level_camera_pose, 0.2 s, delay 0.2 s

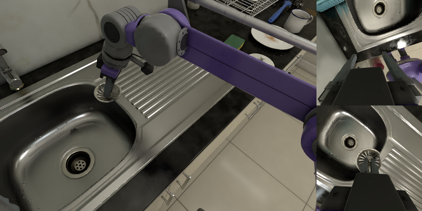R -118 472 399, -26 96 8, 26 0 96, 8. L -228 340 30, 0 100 0, 87 0 49, 80. Camera 1381, 6 80 60, 100 -7 0
R470618350474596508526500596008 L443585258500600500587500549080

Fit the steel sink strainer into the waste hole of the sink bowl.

R460620339472596501507501600006
